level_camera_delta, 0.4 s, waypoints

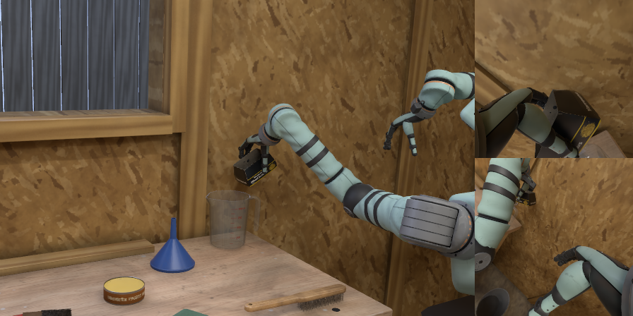R 450 262 1566, 0 100 0, -52 0 85, 81, tips 13 -10 103, 18 89 104, 3 89 105. L 61 337 1662, -9 96 26, 67 25 -70, 66, tips 13 5 105, 18 -72 105, 4 -74 105. Camera 568, 1 19 98, 100 -4 0

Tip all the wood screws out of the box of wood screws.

R500500500 L492499495519500474485t502465500i499522498m500510498
